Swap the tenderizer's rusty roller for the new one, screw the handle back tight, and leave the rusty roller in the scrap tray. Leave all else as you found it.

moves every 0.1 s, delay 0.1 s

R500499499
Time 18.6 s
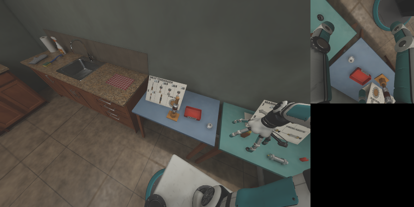C552 R636650308500600500416500554158t500410647i585472647m553573647r447573647l415472647e574532248

R496499502500504500500t500504500i496501500m498497500r502497500l504501500
R490500506500511500500t500507500i493502500m496494500r504494500l507502500
R481500514500522500500t500510500i491503500m494492500r506492500l509503500
R472499522500533500500t500510500i490503500m494492500r506492500l510503500
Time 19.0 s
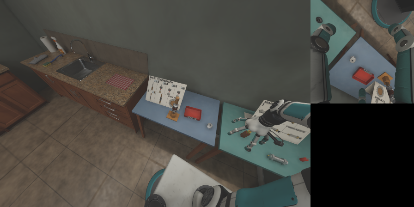C552 R632650312500600500427500568150t500417647i579474647m549567647r451567647l421474647e573532249

R467498526500539500500t500509500i490504500m494492500r506492500l510503500
R466499527501540500500t500506500i490504500m494491500r506491500l510504500
R467499527501539500500t500505500i490504500m494491500r506491500l510504500
R468499527501539501500t500505500i490503500m494491500r506491500l510504500
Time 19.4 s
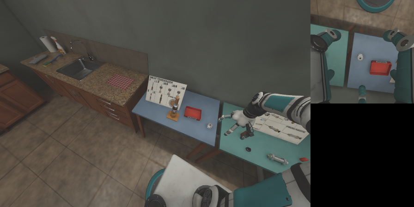C552 R619650322501600500471500596129t500426647i568478647m542558647r458558647l432478647e571532251

R468498527501540501500t500507500i489503500m493491500r507491500l510503500
R467497527500541500500t500507500i489503500m493491500r507491500l511503500
R466498526500540500500t500508500i489503500m493491500r507491500l511503500
R466499526501540501500t500508500i489504500m493491500r507491500l511503500
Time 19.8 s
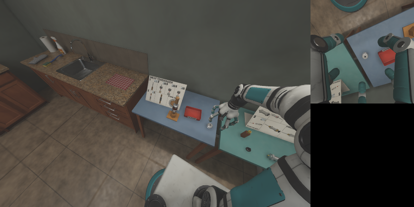C552 R605649335501600499531501595106t500434647i556482647m535547647r465547647l444482647e568533256

R466500526501541501500t500509500i495502500m497496500r503496500l504502500
R466500526501541500500t500509500i496502500m497496500r503496500l505502500
R466500526501541500500t500509500
R467500526501542501500t500505500
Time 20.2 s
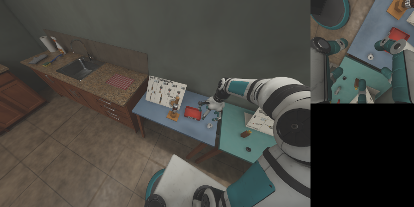C552 R589649347501600500581500559089t500445647i548485647m530541647r470541647l451484647e565535262

R467500527501542501500t500505500
R466502527501542500500t500505499i492502498m495493498r505493498l508502498
R466504526501543500500t500502500i499500500m500500499r500500499l500500499
R466503526501543501500l499500500
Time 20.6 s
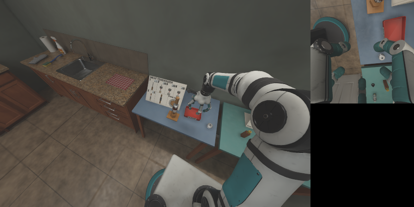C552 R572651361501600500600499490077t500452647i544486646m527537646r473537646l457486646e561539272

R467503527501543501500m502503501r498503501
R468504527501543500500
R468505526500543500500
R469506525501542500500
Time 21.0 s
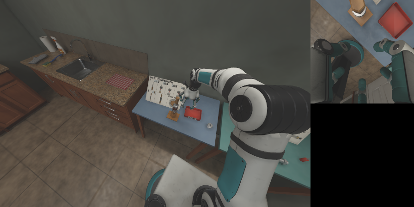C552 R560653372501600500578499438082t500451647i546485647m529540647r471540647l454485647e558544280

R472506522501538500500
R477504517501531501500
R485501511501521501500
R492500505501512500500
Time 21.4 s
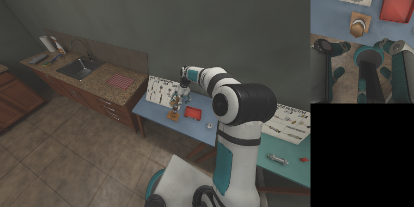C552 R548655382500600500537500407082t500451647i546485647m529540647r471540647l454485647e553550288

R497499501500505500500
hold
hold
R500499498501500500500
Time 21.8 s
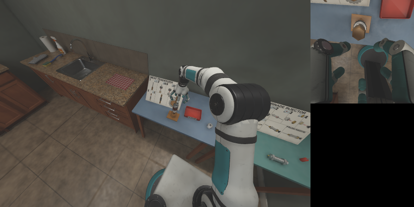C552 R547655383500600499530499404082t500451647i546485647m529540647r471540647l454485647e552552289

R500499498
B502501500
B510505500
B521511500
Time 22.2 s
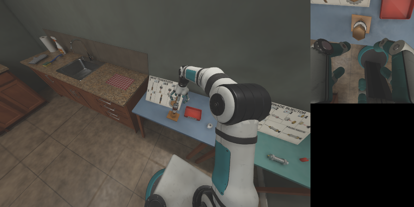C552 R547655384500600500530500404082t500451647i546485647m529540647r471540647l454485647e552552291

B529515500
B530515500
B525513500
B514507500
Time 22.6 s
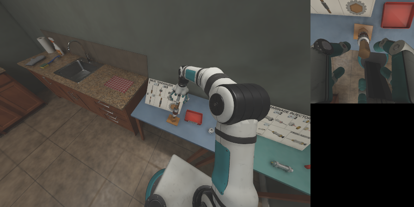C552 R547656383500600500530500404082t500451647i546485647m529540647r471540647l454485647e552552287

hold
hold
hold
hold
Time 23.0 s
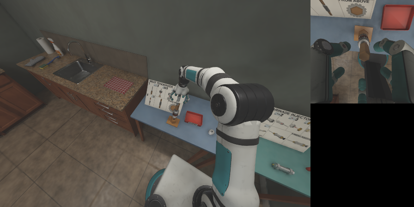C552 R547655382500600501530500404082t500451647i546485647m529540647r471540647l454485647e552551289

hold
hold
hold
hold
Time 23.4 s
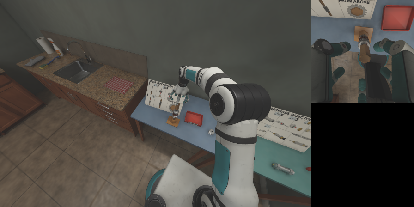C552 R547656383500600500530500404082t500451647i546485647m529540647r471540647l454485647e552552289

hold
R500500498t500501500i499500500m500499500r500499500l501500500
R501506496t500505500i496501500m498497500r502497500l504501500
R502514494t500508500i492502500m495494500r505494500l507502500
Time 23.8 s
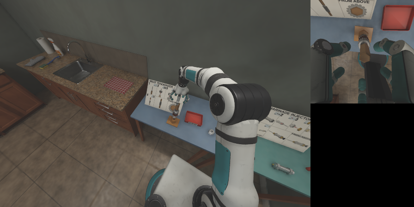C552 R547656383500600500530500404082t500451647i546485647m529539647r471539647l454485647e552551289

R503527492t500510500i490503500m494492500r506492500l510503500
R503538491t500511500i489504500m493490500r507490500l511503500
R502540494t500511500i489504500m493490500r507490500l511504500
R501534498t500511500i488504500m493490500r507490500l511504500
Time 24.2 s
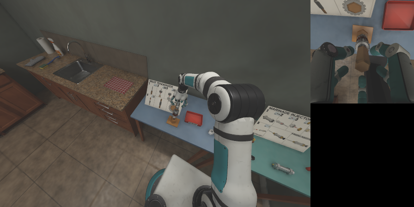C552 R548672380500600500530500404055t500465647i534489647m521529647r479529647l466489647e552555293

R500524499t500511500i488504500m493490500r507490500l512504500
R500514498t500512500i488504500m493490500r507490500l512504500
R500506498501499500500t500512499i488504499m493490499r507490499l512504499
Rt500506499i493502499m496495499r504495499l506502499
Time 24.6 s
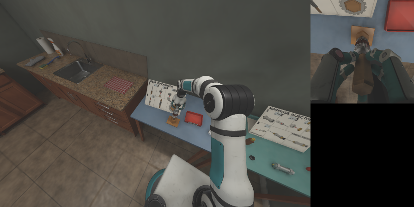C552 R548679380500600500530500405032t500477647i522493648m514519647r486519647l477493647e552558296

R501500498500499500500t500502499i497501499m498498499l503501499
Rt500514492i480506488m488484488r513483488l520506488
Rt500526483i465511473m479471474r522470473l535511473
R500499499500499500500t500534475i457514459m474464461r527462460l544515460
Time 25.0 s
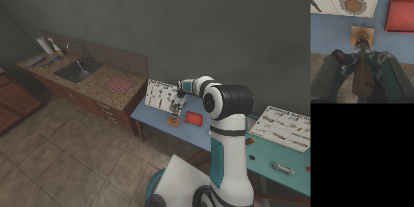C552 R548680380500600500531500405025t500480646i519494647m512517646r488518647l481492646e552559296

R500498499500490500500t500528481i463512469m478469471r523466469l537515470
R500498498500480500500t500523486i468510477m481473478r519471476l530515477
R500497498500470500500t500524484i467509475m480471475r520469473l532516475
R500497498500462500500t500527481i464509471m480467471r524467468l535520470
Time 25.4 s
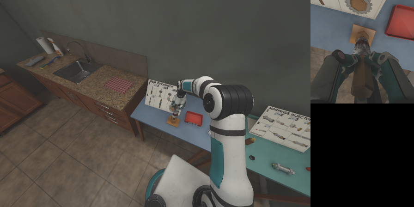C552 R548680380500600500550500413025t500481646i518497646m509518646r486517647l482490646e552559296

R500498497501455500500t500530478i461508466m480464466r528465463l538523464
R500498497501450500500t500532476i460508464m480462464r529464460l539524461
R500497497500448500500t500531477l538524461
R500497498500448500500
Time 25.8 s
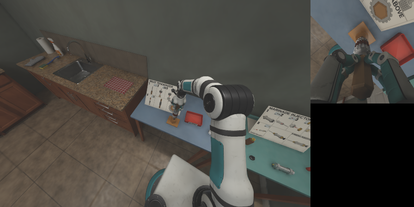C552 R548680380500600500594500465024t500481645i517495646m511516646r488518646l481492646e552558296

R500498498500449500500
R500498498500449500500
R501498499500449500500i460513464m475466464r522460461l540519462
R501498499500449501500i462515464m472468464r517458461l541514462
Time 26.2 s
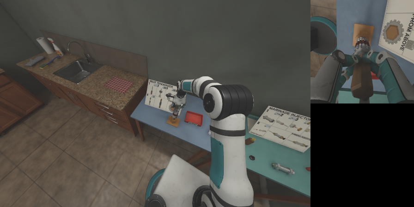C552 R547680380500600500591500542023t500483645i515491645m516512645r496521645l480498645e552558296

R501497499500448501500i464518465m468473465r511455462l543507462
R501497499501448500500i465520466m466477467r508454462l543502463
R501497499501449500500i465521466m465477467r507453462l544501462
R500496499500449500500t501529479i466522466m464478467r506453461l544502461
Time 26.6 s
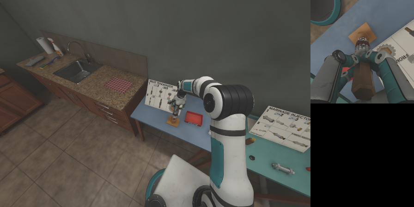C552 R548680380499600500535500594023t500483644i514490645m519508644r500522644l481500645e552559296

R500496499500449500500t501529478m464478467r506452461l543501463
R500496499501449500500t501529478i466522466m464478467r506452461
R500497499501449500500
R501497499500449500500t501529478i467519468r512454460l540519462
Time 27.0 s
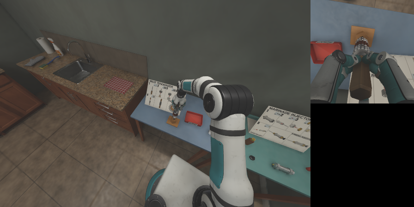C552 R547680380500600500450500587022t500483645i511500642m504514644r481516646l487480644e552559296

R502497499500449500500t501529478i472509475m480471469r524459460l532539462
R505496502501449500500i477497480m494466472r543472462l530537466
R506494505501449500500t500525481i483494486m500465475r547475463l529535467
R504495506501449500500
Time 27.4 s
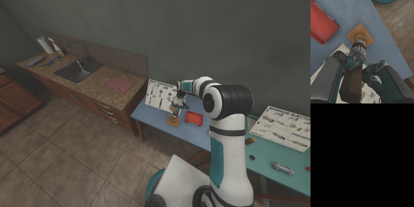C552 R547680379500600499407501536029t500487642i499512632m487517638r467506644l490479642e553559297

R502495507501449501500
R501495508501449501500
R499495508502449501500
R498495507502448501500
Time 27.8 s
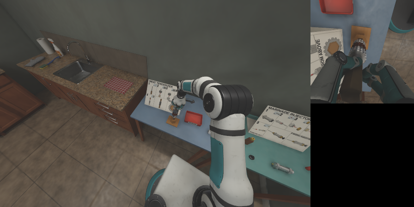C552 R548680379501600499412500452029t500487643i499511632m488517638r467506644l490479642e552559297

R496495506501448501500
R495495505501449500500
R494494504501450500500
R493494502501464501500
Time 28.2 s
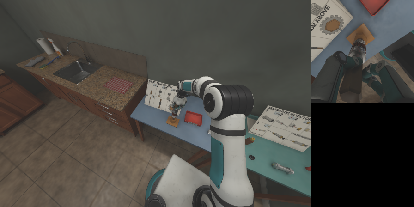C552 R548680380501600500471500404029t500487643i499511632m488517638r467506644l490479642e551559296

R492494500500484501500
hold
R492495500
Ri483498485m497467474r544473462l530532467
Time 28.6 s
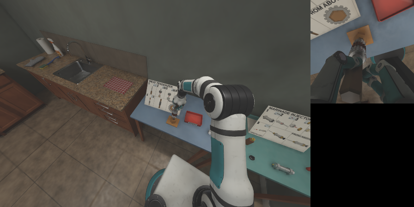C552 R548680380501600500485500401029t500487643i499512632m488517638r467506645l490479642e551559296

R493494500500502501500t500519486i487497490m499470480r542475468l527529473
R493494500500503501500t500503496i504492503m508484494r532488485l513520489
R493494500500504501500t500487503i524486512m520502506r517507499l492510501
R493495501501504501500t500483504i531484514m525510508r511514502l483507504
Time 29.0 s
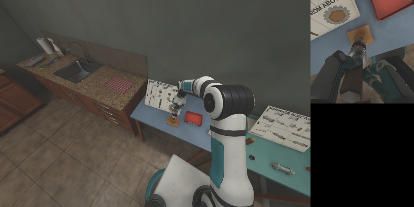C552 R548680380501600500482500402027t500482644i507507637m497517641r474512646l488478643e551558296

R495497500501509500500t500484503i530485511m521513506r506512500l482509503
R499500498500517500500t500490502i519484506m516511504r501510501l484506503
R502500498499530501500t500498500i504492501m509502501r503507500l492506501
R502499498500543501500t500502500i497497499m503497500r502503500l499504500
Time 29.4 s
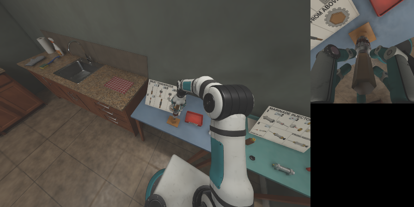C552 R548679380500600500456500410050t500467647i534489648m519529647r481524647l469489647e552558296

R501499498500550500500i495502499m499496499r501500500
R500499498500551500500
R500499498500552500500i498501500
R500499498500552500500m499499500l501500500
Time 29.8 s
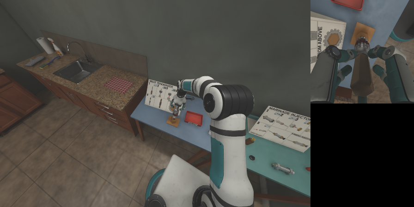C552 R548679380500600500410500457045t500470647i530490647m519525647r482525647l470491647e552558296

R500499499500552500500
R500499499500552500500
R500499498500552500500
R501499498500552500500
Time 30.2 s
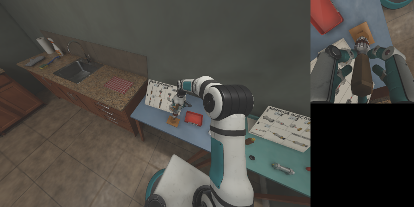C552 R547679380500600500410500544045t500470647i529490647m518524647r482525647l471491647e552558296

R501499499500552500500
R501499499500552500500
R500499498500552500500
R500498498500552500500
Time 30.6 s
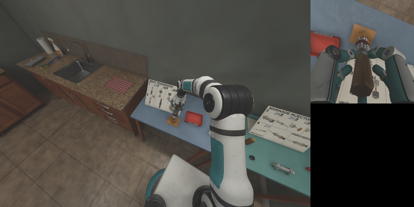C552 R548680380500600500468500595045t500470647i529490647m518524647r482525647l471491646e552559296

R500498498500552500500
R500498498500552500500
R501499498500552500500
R501499499501552500500
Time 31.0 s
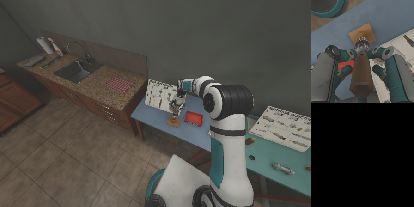C552 R548679380500600499546501589045t500470647i529490647m518524647r482525647l471491646e552559296

R501499499501552500500
R500498498500551500500
R500499498500551500500
R500499498500552500500
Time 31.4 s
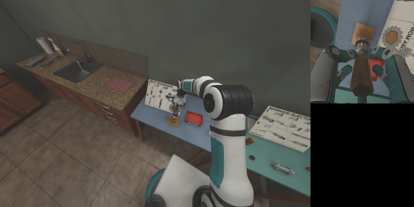C552 R548679380500600500595500530045t500470647i529490647m518524647r482525647l471491646e552558296

R500499498500552500500
R501498499501552500500
R501498499501552500500
R500499498500552500500
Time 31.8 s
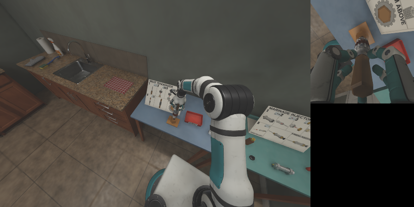C552 R548679380500600500593500462045t500470647i529490647m518524647r482525647l471491646e552558296

R500499498500552500500
R500499498500542500500
R500499498500521500500
hold
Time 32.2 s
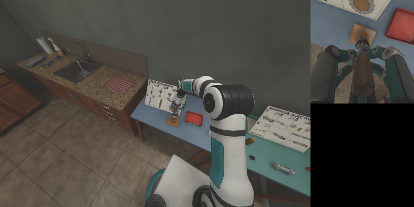C552 R548679380500600500548500412045t500470647i529490647m518524647r482525647l471491646e552558296

hold
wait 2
R501498498
R501497497
hold
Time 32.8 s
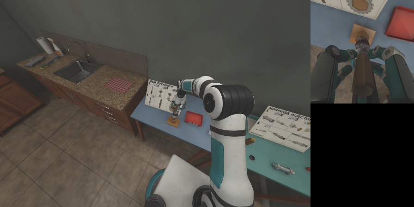C552 R548679380500600500548500412045t500470647i529490647m518524647r482525647l471491646e552558296

hold
hold
R500499498500499500500t500503500i497501500m498498500r502497500l503501500
R500499498500498500500t500507500i493502500m496495500r504495500l506502500
R500499498500497500500t500510500i490503500m494492500r506492500l509503500
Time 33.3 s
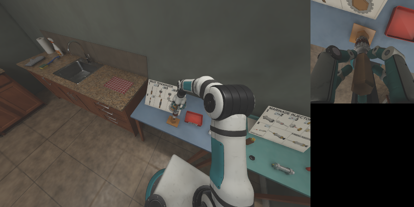C552 R548679380500600500549500413040t500472647i527491647m517523647r484523647l473492647e552558296

R501499498501495500500t500511500i490504500m493491500r506491500l511503500
R501498498501489500500t500507496i489504494m493491495r507491495l511503495
R501498498500481500500t500517488i476508482m485480483r515479483l524508483
R500499499500467500500t500528478i463511467m478469467r523469467l537512467
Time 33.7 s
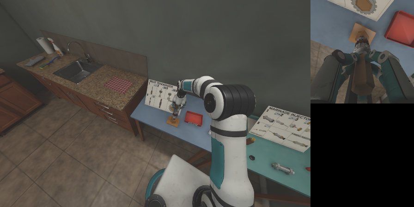C552 R548679380500600500560500420027t500478647i520494647m512517647r487517647l479493647e552558295

R500497499500454500500t500530478i462512466m478468466r523468466l539513465
R500496499500449500500i463511468m479469468l539512466
R500496499500448500500l539507468
R501496498500448500500m479470470l539506468
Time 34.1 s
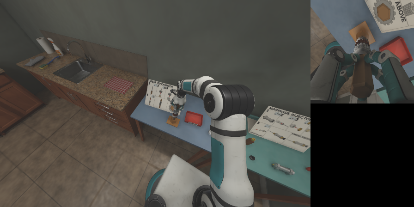C552 R548680380500600500597500476024t500479645i518494644m511515644r489516645l480497644e552558295

R501496498500448500500l539505468
R500496498500448500500
R500496499500448500500
R500496498500448500500
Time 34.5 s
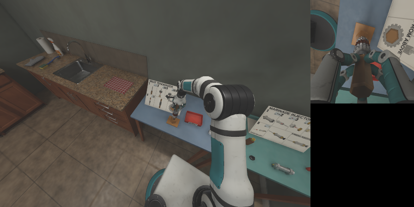C552 R548680380500600500585500552024t500479645i518494644m511515644r489516645l480496644e552558295

R501496498500448501500r522469468l539504468
R501496498500448501500
R500496498500448500500
R500496498501448500500
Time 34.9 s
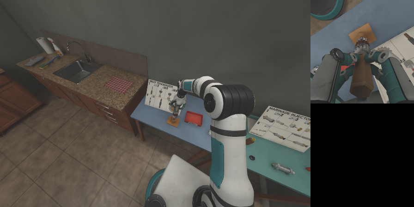C552 R548680380499600500522501597023t500479645i518494644m511515644r488516644l480496644e552558295

R500496499500448500500t500530478l540503467
R500495499500448500500
R500495498500448500500
R501496498500448500500
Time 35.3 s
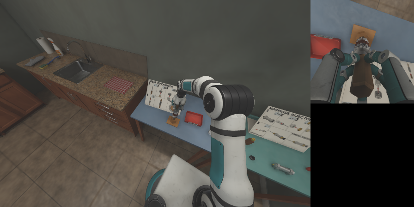C552 R548679380500600499446500584023t500479645i518494644m511515644r488515644l480496644e552558296

R500496498500448500500m479471470l540502467
R500496498500448501500
R500496498500447501500
R500496498500448500500
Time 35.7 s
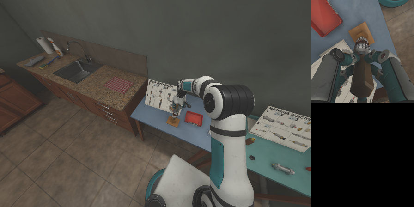C552 R548679380500600500402500520023t500479645i518494644m511515644r488515644l480496644e552558295

R500496498500448500500
R500496498500448500500m479471471r522470469l541501467
R500496498500448500500
R500496498500448500500
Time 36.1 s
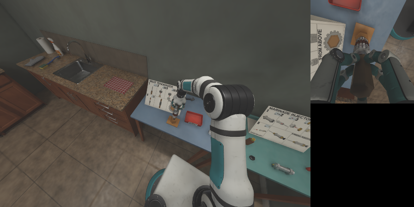C552 R547679380501600500423500436023t500479645i518494644m511515644r488515644l480495645e552558295

R501496498500448500500
R501495499500448500500
R500495499500464500500m479472471l541500466
R500495499500485500500
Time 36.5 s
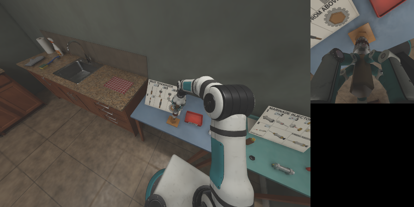C552 R548679380501600500482500402023t500479645i518494644m511515644r488515644l480495645e552558295

hold
hold
R501496498500502500500t500528480i466511472m481474475r521473473l539503468
R501496498500503500500t500513493i483505490m490487491r511486490l519502489
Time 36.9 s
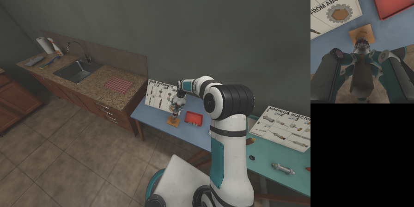C552 R548679380501600500484500401023t500479645i518494644m511515644r488515644l480495645e552558295

R500496498500503500500t500499500i499500500m499500500r500499500l501500500
R500497499500505500500i501500500m500501500r499500500l500499500
R500497499500511500500l500499500
R501498498500519500500t500500499m500500499r500500499l501499499
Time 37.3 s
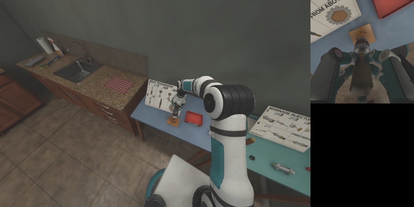C552 R548679380500600500477501403028t500476646i520493646m512517645r487517645l477495646e552558296

R501499498500533500500t500499499i501500499m501501499r499501499l500499499
R501499498500546500500t500496500i505499500m503505500r497505500l497498499
R500499497500551500500t500494500i507498500m505507501r495507500l495496500
R500499497500552500500t500495501i507498501m506508502r496506501l494495501
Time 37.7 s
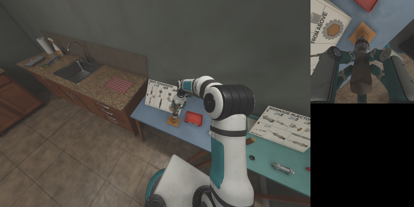C552 R548679380501600500429500430034t500473645i523492645m514519644r485519645l476494645e552558296

R500499498500552500500t500498501m503504502l496497502
R501499499500552500500i502500501r499502501
R501499499500552500500
R500499499500552500500i500500501
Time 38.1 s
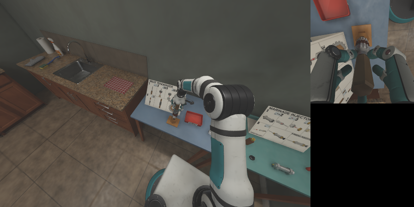C552 R548679380501600500401501511044t500470647i529491646m518525647r482524646l471490647e552558296

R500499498500552500500r500500501
R500499498500552501500
R501499498500552501500
R501499498500552500500
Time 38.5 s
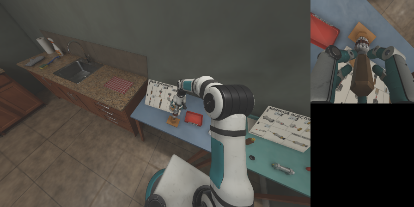C552 R548679380500600499431500572044t500470647i529491647m518524647r482525647l471490647e552558296

R501499498500552500500
R500498498500552500500
R500498498500552500500
R500498499500552500500
